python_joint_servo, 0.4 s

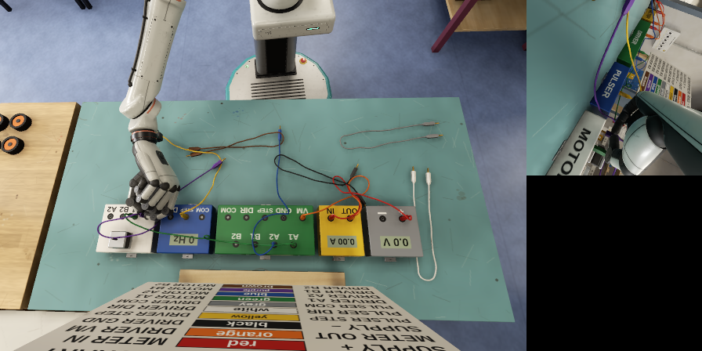R joints 40 54 75 -53 -55 -20, 835 -440 81, 80 -53 -26, 55 84 -1, 0, tips 24 54 154, 26 78 157, 10 64 89, -14 62 79, -31 60 72. Torso joints 495. Base. Camera 983 -98 774, -32 -2 -95, 7 100 -5
arm.servo_j([0.696, 0.949, 1.316, -0.927, -0.968, -0.347])
arm.gripper.move(0.000)
arm.move_thumb(0.024, 0.054, 0.154)
arm.move_index(0.026, 0.078, 0.157)
arm.move_middle(0.010, 0.064, 0.089)
arm.move_ring(-0.014, 0.062, 0.079)
arm.move_little(-0.031, 0.060, 0.072)
torso.move(0.495)
base.move(0.000, 0.000, 0.000)

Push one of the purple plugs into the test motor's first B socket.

arm.servo_j([0.695, 0.958, 1.310, -0.924, -0.968, -0.348])
arm.move_thumb(0.028, 0.075, 0.142)
arm.move_index(0.030, 0.059, 0.145)
arm.move_middle(0.010, 0.064, 0.090)
arm.move_ring(-0.014, 0.061, 0.080)
arm.move_little(-0.031, 0.059, 0.073)
